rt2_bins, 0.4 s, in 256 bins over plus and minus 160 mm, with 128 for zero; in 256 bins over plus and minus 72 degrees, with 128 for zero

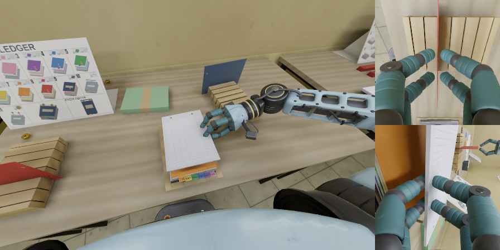R 338 -105 113, -8 92 -38, -1 38 93, 0, tips 19 -13 133, 19 0 125, -19 -3 124, -19 -17 132. L 295 501 178, 0 -1 -100, 100 4 0, 6, tips 18 11 131, 19 -11 131, -19 -12 131, -19 12 131. Base. Camera 124 -12 447, 59 -11 -80, -18 -98 0

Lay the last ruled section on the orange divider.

0 128 128 117 130 127 130 255 128 128 128 128 128 128 128 128 128 128 128 128 128 128 128 128 128 128 240 128 128 128 128 128 128 128 128 128 128 128 128 128 128 128
